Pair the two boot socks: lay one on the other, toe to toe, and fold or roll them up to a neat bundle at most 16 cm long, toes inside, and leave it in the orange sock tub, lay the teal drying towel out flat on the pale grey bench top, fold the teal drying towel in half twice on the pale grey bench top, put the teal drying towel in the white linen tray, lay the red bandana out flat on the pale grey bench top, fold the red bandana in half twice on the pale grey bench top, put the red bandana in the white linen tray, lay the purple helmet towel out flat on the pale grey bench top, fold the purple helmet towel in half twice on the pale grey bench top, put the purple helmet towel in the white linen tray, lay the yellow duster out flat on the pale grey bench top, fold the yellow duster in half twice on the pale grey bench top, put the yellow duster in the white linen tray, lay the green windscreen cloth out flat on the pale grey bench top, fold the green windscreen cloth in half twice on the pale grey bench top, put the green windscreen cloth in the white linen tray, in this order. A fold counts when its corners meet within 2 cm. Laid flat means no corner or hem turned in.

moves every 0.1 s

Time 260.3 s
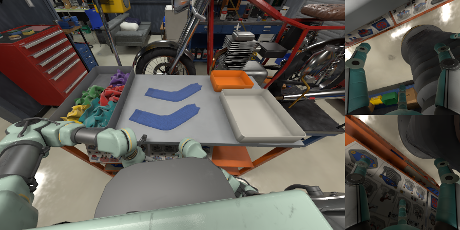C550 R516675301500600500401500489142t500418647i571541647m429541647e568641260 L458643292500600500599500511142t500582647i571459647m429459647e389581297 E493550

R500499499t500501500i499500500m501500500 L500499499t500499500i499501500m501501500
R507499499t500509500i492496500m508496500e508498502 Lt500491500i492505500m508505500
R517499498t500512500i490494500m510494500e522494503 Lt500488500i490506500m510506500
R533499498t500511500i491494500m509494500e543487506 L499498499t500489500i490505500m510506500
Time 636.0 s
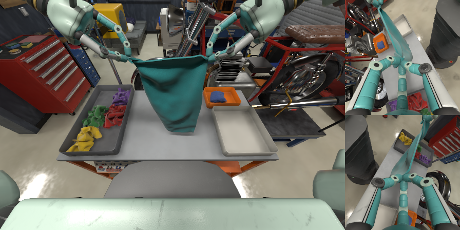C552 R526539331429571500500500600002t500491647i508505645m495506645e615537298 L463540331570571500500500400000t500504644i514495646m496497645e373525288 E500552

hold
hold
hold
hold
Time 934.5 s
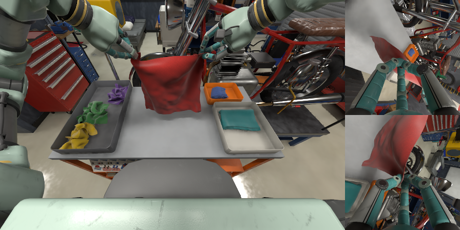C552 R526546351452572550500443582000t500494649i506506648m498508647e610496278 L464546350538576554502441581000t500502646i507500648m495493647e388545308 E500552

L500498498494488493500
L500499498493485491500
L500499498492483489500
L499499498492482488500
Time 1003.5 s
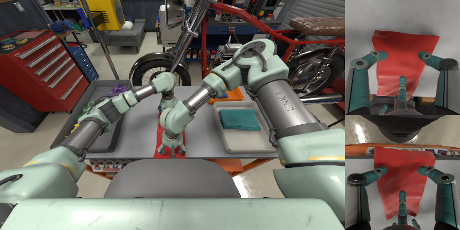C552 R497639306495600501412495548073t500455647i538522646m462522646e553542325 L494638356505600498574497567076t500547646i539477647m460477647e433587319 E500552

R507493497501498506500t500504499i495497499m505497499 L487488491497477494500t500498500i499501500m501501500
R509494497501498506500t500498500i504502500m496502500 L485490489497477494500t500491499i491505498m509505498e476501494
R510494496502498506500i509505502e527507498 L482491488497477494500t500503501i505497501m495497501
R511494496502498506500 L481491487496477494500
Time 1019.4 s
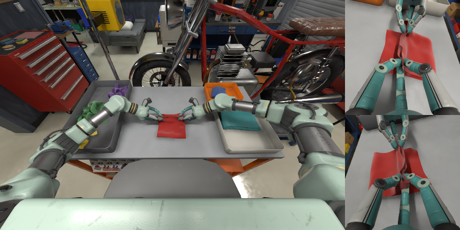C552 R511641352418557502539552576000t500492648i507503648m501508647e604579304 L479641352582557503539448424000t500509649i507496648m500494646e393604290 E500552

R500499499499501500500
R500498499
L500499499500500500500
hold
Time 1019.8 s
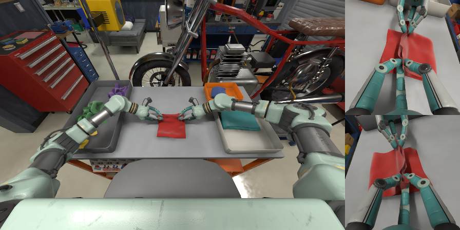C552 R511641353418557502539553575000t500492648i507503648m501508647e604579304 L479641353582558503540448425000t500509649i507496648m500494646e393604291 E500552

L500499499
hold
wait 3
R500499501499501500500 L500499501499500500500
R499501505498502500500 L500501503497499500500
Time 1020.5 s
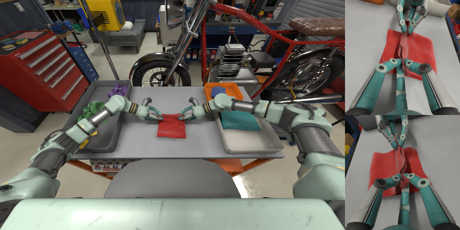C552 R511641353418557502539553575000t500492648i507503648m501508647e604579304 L479641353582558503540447425000t500509649i507496648m500494646e393604291 E500552

R499503509496503500500e490509503 L500502506496497500500
R499505512495504500500e488512504 L500504509494496500500
R500506513494504500500e487513503 L500505510494495500500
R500506513494505500500e486513504 L500507510494495499500
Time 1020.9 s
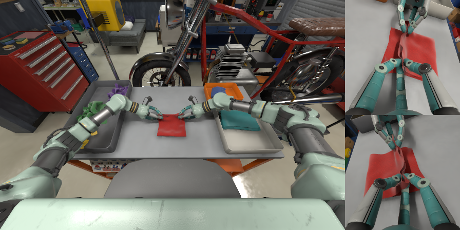C552 R511642356418557503542557571000t500492648i507503648m501508647e601582305 L479643355582558503542443430000t500509649i507496648m500494646e395604293 E500552

R500506512494504500500e485512504 L500507510494495500500
R501506512494504500500e486512504 L499508510494496500500
R500506509495504500500e487512503 L500506508495497500500
R501505507496503500500 L499505506497498500500
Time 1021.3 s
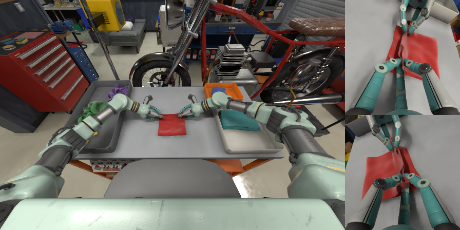C552 R511645361418557502545562565000t500492648i507503648m501508647e597585306 L479646359582558503545438436000t500509649i507496648m500494646e398604295 E500552

R501503504 L499502503498498500500
hold
hold
hold
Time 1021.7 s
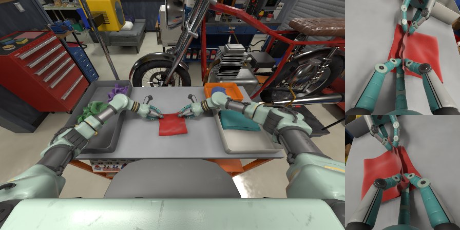C552 R511646362418557502546563563000t500492648i507503648m501508647e596587306 L479647360582558503546437438000t500509649i507496648m500494646e399604295 E500552

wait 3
Lt500505499
hold
Lt500505499
Lt500505499m516509487
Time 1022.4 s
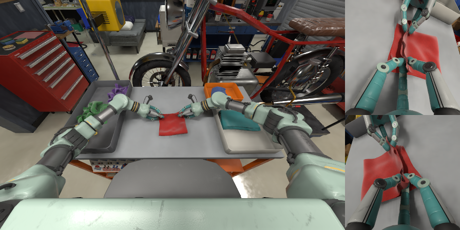C552 R511646362418557502546563563000t500492648i507503648m501508647e596587306 L479647360582558503547437438002t500518649i506504646m500502644e399604295 E500552

Lt500505499
Lt500505498
Lt500506499
Lt500508499
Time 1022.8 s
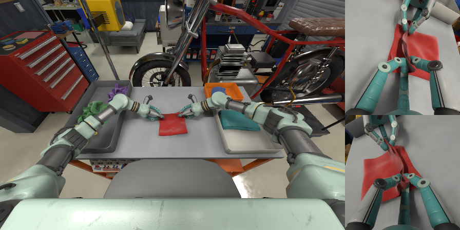C552 R511646362418557502546563563000t500492648i507503648m501508647e596587306 L479647360582558503547437438009t500524648i505507644m499505643e399604295 E500552

Lt500510500
Lt500511500
Lt500512500
Lt500512500
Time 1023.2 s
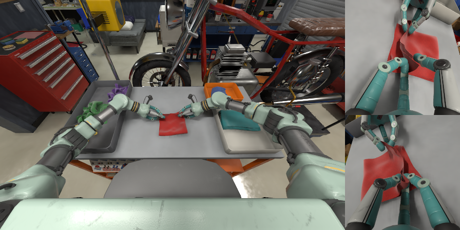C552 R511646362418557502546563563000t500492648i507503648m501508647e596587306 L479647360582558503547437438017t500536648i505507644m499505643e399604295 E500552

Lt500512500
Lt500512499
Rt500495499 Lt500509499
hold
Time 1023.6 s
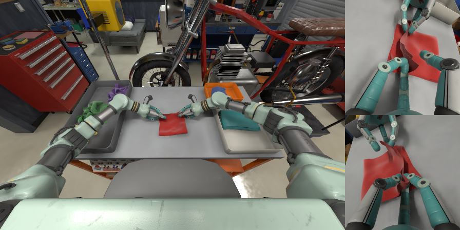C552 R511646362418557502546563563000t500491648i507502648m502507646e596587306 L479647360582558503547437438028t500552647i505507644m499505643e399604295 E500552

Rt500495499
Rt500495498 Lt500501500
Rt500495499
Rt500494498
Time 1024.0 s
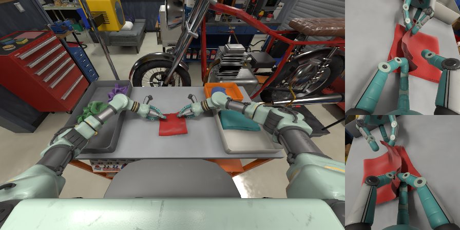C552 R511646362418557502546563563011t500477649i501490641m506501643e596587306 L479647360582558503547437438030t500554647i505507644m499505643e399604295 E500552

Rt500493499
Rt500491500
Rt500489501
Rt500489501
